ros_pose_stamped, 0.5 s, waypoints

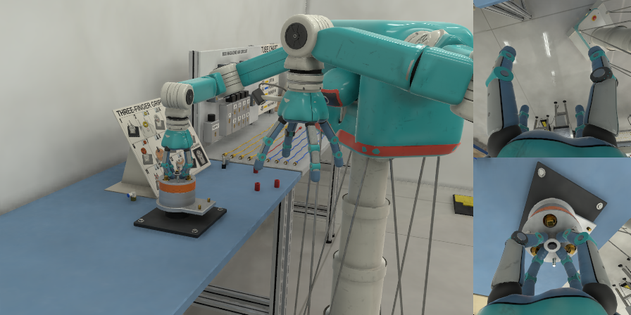R 492 -150 132, 0 -2 -100, -59 81 -2, 22, tips 0 -18 122, 18 0 122, 0 18 122, -18 0 122. L 338 365 304, 0 0 -100, 0 -100 0, 126, tips 0 73 123, 73 0 123, 0 -73 123, -73 0 123. Base. Camera 637 1144 536, -22 -94 -26, -97 22 3
right_pose: {position: {x: 0.4915, y: -0.1501, z: 0.1317}, orientation: {x: 0.311, y: -0.950, z: 0.009, w: 0.003}}
right_gripper: {position: 0.0222}
right_thumb: {thumb_x: 0.0000, thumb_y: -0.0179, thumb_z: 0.1217}
right_index: {index_x: 0.0179, index_y: 0.0000, index_z: 0.1222}
right_middle: {middle_x: 0.0000, middle_y: 0.0176, middle_z: 0.1218}
right_ring: {ring_x: -0.0178, ring_y: 0.0000, ring_z: 0.1222}
left_pose: {position: {x: 0.3377, y: 0.3648, z: 0.3042}, orientation: {x: 1.000, y: 0.000, z: -0.001, w: 0.000}}
left_gripper: {position: 0.1261}
left_thumb: {thumb_x: 0.0000, thumb_y: 0.0727, thumb_z: 0.1231}
left_index: {index_x: 0.0728, index_y: 0.0000, index_z: 0.1231}
left_middle: {middle_x: 0.0000, middle_y: -0.0728, middle_z: 0.1231}
left_ring: {ring_x: -0.0728, ring_y: 0.0000, ring_z: 0.1231}
base: {forward: 0.0000, left: 0.0000, turn_left: 0.000}

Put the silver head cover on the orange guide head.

right_pose: {position: {x: 0.4915, y: -0.1504, z: 0.1329}, orientation: {x: 0.311, y: -0.950, z: 0.010, w: 0.003}}
right_gripper: {position: 0.0380}
right_thumb: {thumb_x: 0.0000, thumb_y: -0.0255, thumb_z: 0.1228}
right_index: {index_x: 0.0268, index_y: 0.0000, index_z: 0.1236}
right_middle: {middle_x: 0.0000, middle_y: 0.0253, middle_z: 0.1232}
right_ring: {ring_x: -0.0282, ring_y: 0.0000, ring_z: 0.1234}
left_pose: {position: {x: 0.3371, y: 0.3651, z: 0.3051}, orientation: {x: 1.000, y: 0.000, z: 0.000, w: 0.000}}
base: {forward: 0.0006, left: 0.0000, turn_left: 0.000}
